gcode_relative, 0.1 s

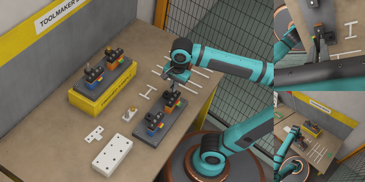R 334 54 191, 0 1 -100, 99 -15 0, 6. Camera 147 1043 1292, 22 -62 -76, -91 -41 7

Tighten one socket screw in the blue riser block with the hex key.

G91 G1 X-1.1 Y-2.8 Z-5.6 A0.0 B0.0 C0.0 S0.0
